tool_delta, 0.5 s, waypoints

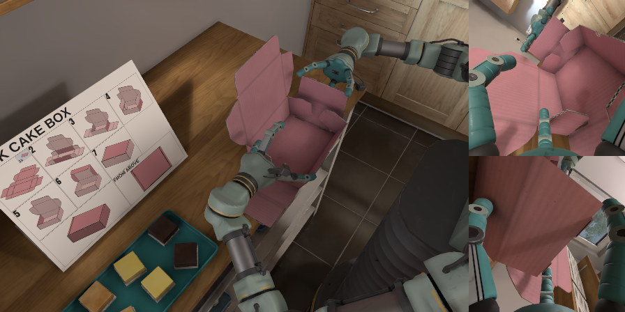R 256 713 797, -55 13 -83, -7 -99 -10, 142, tips 0 -82 146, 71 41 147, -72 41 147. L 121 704 600, 57 6 82, 76 34 -55, 142, tips 0 112 126, 46 -27 146, -64 -43 148. Base. Camera 1686, 1 78 62, 100 -1 0

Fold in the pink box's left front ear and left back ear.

R500500500t500500500i500500500m500500500 L495514501500500503500t500500500i500501500m490502497 B500500500
